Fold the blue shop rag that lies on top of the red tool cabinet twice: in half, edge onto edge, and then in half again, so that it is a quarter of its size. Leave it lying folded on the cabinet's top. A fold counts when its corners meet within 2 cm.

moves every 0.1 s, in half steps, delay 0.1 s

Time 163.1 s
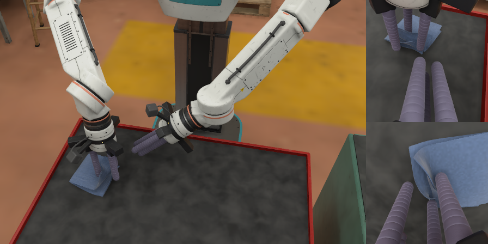C546 R451700394506598484402502478041e417612496 L466690406419558491477482596013e582603468

R505504504
R500508503
R500508503
R500510503
hold
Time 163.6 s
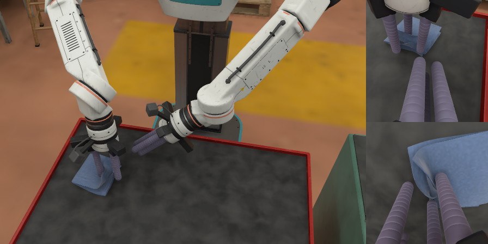C546 R452701394506598483402503479041e417613496 L466690407419558491477482596013e582603468

hold
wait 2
Le505516496
Le510528493
R500510503 Le515530494
Le512528494
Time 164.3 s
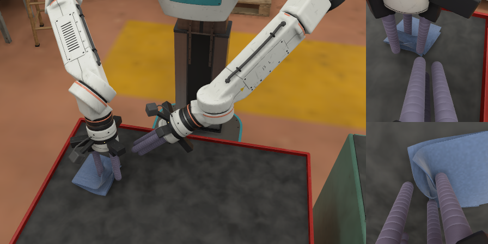C546 R452701394506598484402503479041e418613496 L466690407419558491477482596013e584605468

Le509528495
Le511530496
Le511530496
Le508526496
Le506530495
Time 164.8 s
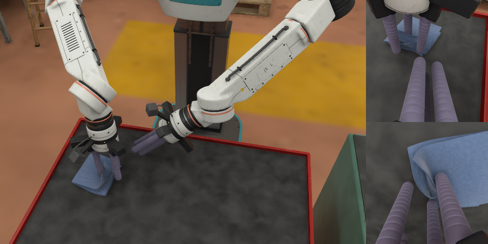C546 R452701394506598484402503479041e418613496 L466690407419558491477482596013e588611467

Le508532496
Le510532497
Le510534497
Le507532498
Le507536498
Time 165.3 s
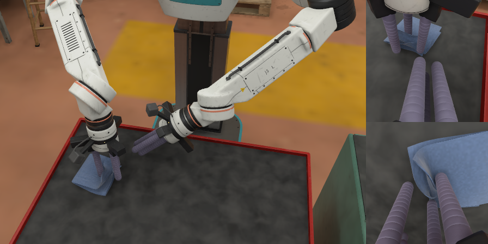C546 R452701394506598484402503479041e418613496 L466690407419558491477482596013e593619467

Le508538499
Le504536498
Le501534498
Le506538499
Re505506496 Le504540501
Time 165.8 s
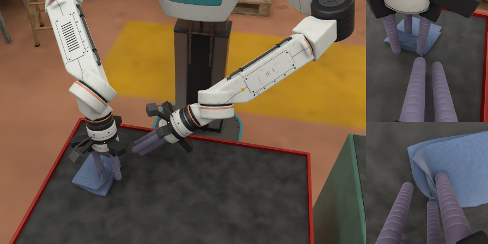C546 R452701394506598484402503479040e417613496 L466690407419558491477482596013e596628467

L499498502500500500500e500540500
Le497542500
Re506514495 Le499540504
Le502540504
Le498546503
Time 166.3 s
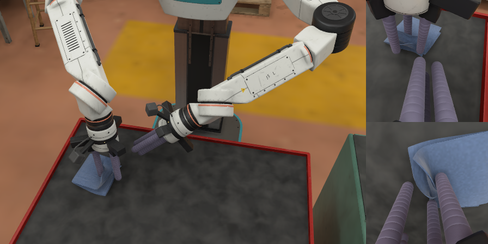C546 R452701394506598484402503478041e418612496 L466690406419559491477482596013e597635468

Le495544504
Le492546504
Le494542505
R499512504502500507500 L501500506500496497500
R499512504505502514500 L500502510498490493500e503492500
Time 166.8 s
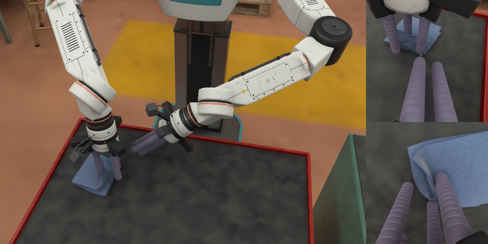C546 R452701394506598484402503479041e417613496 L466690407419559491477482596013e598647469

R499512504506502515500 L499500517493484490500e504482498
R499510504505500514500 L496504525492480484500e505464496
R498510503505500514500 L493502525492478484500
R498510503503500512500 L492504524492478484500
R498510503501500511500 L489504524492478484500
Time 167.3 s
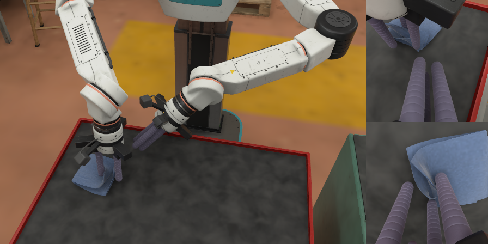C546 R452701394493599489403491479041e427613493 L466691412430567474459492591013e599636468

R496510505503500510500 L484504523492478481500e466480489
R496510505502500507500 L481504521492476481500e454494487
L477504517492472481500
L473504515490472480500
R496510505499500502500 L472504514490472480500
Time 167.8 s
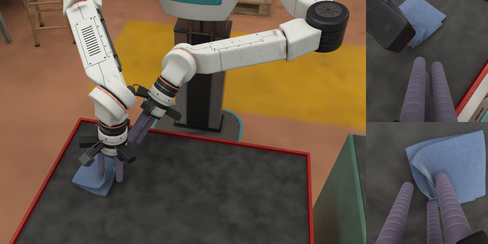C546 R452701394488599491403486479041e430613491 L461693417451574455439507579013e585630465

L473502509490472480500
L472502506490472480500
L470502502490472480500
R498510503 L470502502490472480500e391492507
L471502498490472480500e396498513
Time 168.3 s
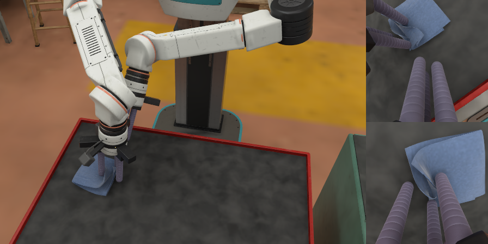C546 R452701394487599491403486479041e431613491 L453694419479576438424527559013e559624464

L472502496490472480500e393498521
L472500494489472479500e390506529
L473502489489474479500e392514535
L473502486491474483500e401528540
L471502478493480487500e414538540
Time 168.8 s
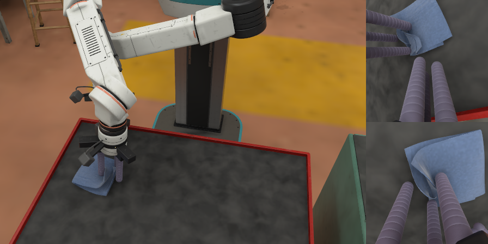C546 R452701394488599491403486479041e431614492 L445695416511570430419547534013e530627473

L470504470496490492500e428534538
L478504466497496498500e451526528
L488504473
L497502485
hold
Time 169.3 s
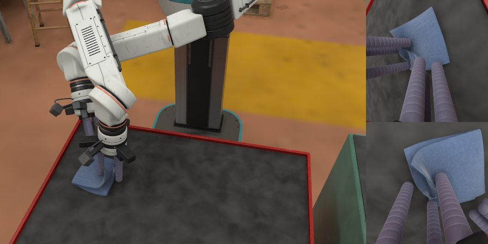C546 R452701394488599491403486479041e431614492 L439696409521567429419553526013e519632479

hold
hold
hold
hold
L506500499
hold
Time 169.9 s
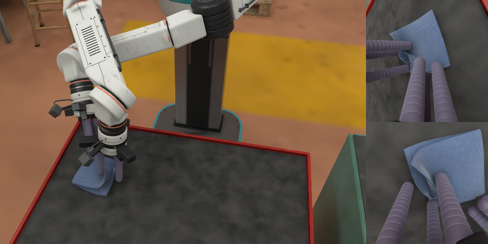C546 R452701394487599491403486479041e431614492 L439696408520567429419552527013e519632479

L504498501
hold
hold
L500504497
L495510494
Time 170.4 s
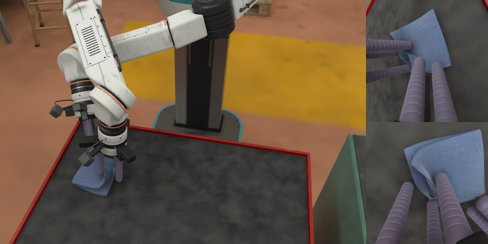C546 R452701394487599491403486479041e431614492 L439696408520567429419552526013e519632479

L495512496
L500508500
L502504501
R500508503 L502504501
R500502503
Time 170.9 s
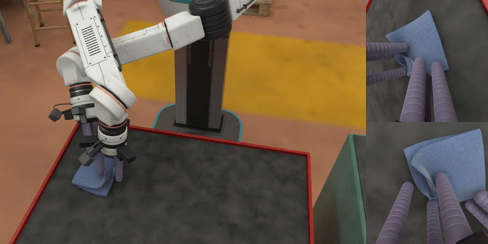C546 R452701395487599491403486479041e431614491 L438698407520567429419552526013e517633480

R500496503
R502492504
R505490504 L503504502
R509492505
R514498505
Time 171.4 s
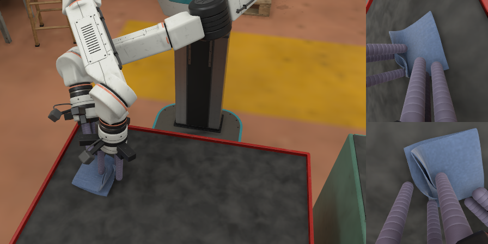C546 R452699395487599491403486479041e430612492 L438698407520567429419553526012e517633480

R512504504
R505510504
R500510503
R499508502
R499508502
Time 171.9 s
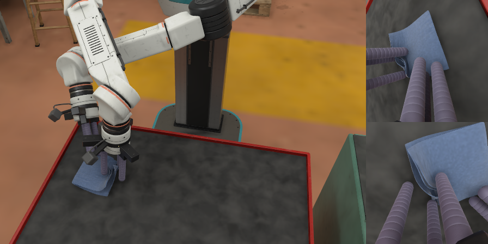C546 R453701395487599491403486479041e431613492 L438698407520567429419552526012e517633480

hold
R502510501
hold
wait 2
R504508501
R508508499
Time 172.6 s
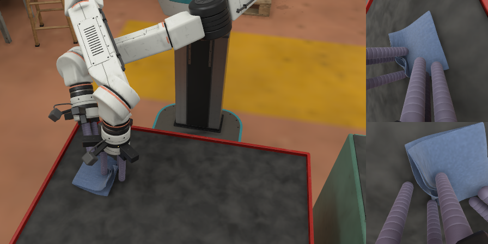C546 R453701395487599491403486479041e431613491 L438698407520567428419552526012e517633480

R512508497
R515508497
R514506495
hold
hold
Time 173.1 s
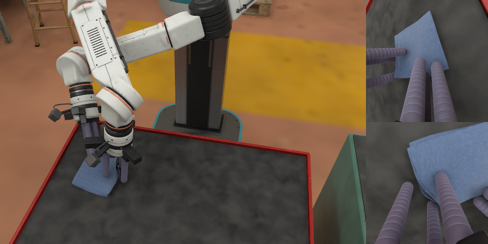C546 R455702395487599492403485479041e434614491 L438698407520567428419553526012e517633480

L503504502
hold
hold
L503498502
L503494502
L504494505
